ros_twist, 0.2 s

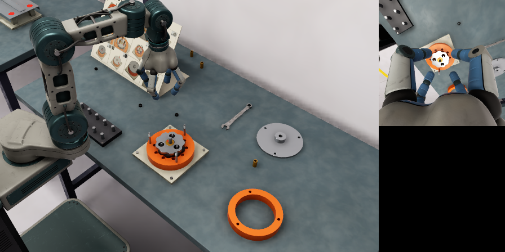R 441 -257 1101, 1 0 -100, 33 -94 0, 66, tips 0 -43 157, 42 0 157, 0 42 157, -42 0 157. Base. Camera -260 -983 1966, 52 45 -72, 66 -75 0

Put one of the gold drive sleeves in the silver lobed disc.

twist: {linear: {x: 0.097, y: 0.147, z: 0.156}, angular: {x: -0.01, y: -0.02, z: 0.22}}
gripper: {position: 0.070}
thumb: {thumb_x: 0.000, thumb_y: 0.000, thumb_z: 0.000}
index: {index_x: 0.000, index_y: 0.000, index_z: 0.000}
middle: {middle_x: 0.000, middle_y: 0.000, middle_z: 0.000}
ring: {ring_x: 0.000, ring_y: 0.000, ring_z: 0.000}
cmd_vel: {linear: {x: 0.000, y: 0.000}, angular: {z: 0.00}}
